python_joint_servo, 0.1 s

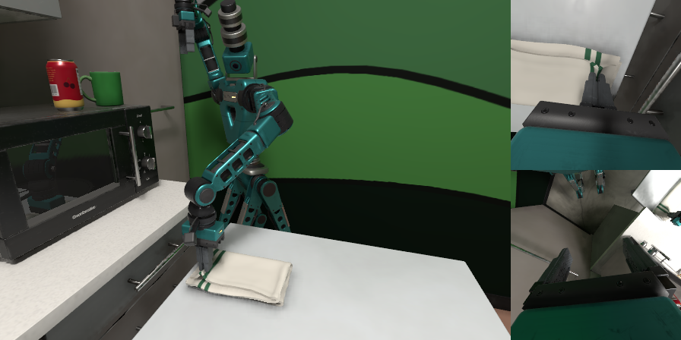R joints 161 1 -109 66 -19 107 -116, 281 34 1362, 0 0 -100, 0 100 0, 94. L joints 78 70 -112 62 -77 59 33, 410 575 791, 0 0 -100, 71 -71 0, 4. Torso joints 213. Camera 573 1191 1259, -43 -85 -31, -89 45 0
right.servo_j([2.812, 0.014, -1.906, 1.159, -0.330, 1.867, -2.024])
right.gripper.move(0.094)
left.servo_j([1.359, 1.226, -1.957, 1.077, -1.339, 1.027, 0.584])
left.gripper.move(0.004)
torso.move(0.213)

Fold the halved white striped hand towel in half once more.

left.servo_j([1.387, 1.248, -1.950, 1.101, -1.358, 1.058, 0.592])
left.gripper.move(0.006)
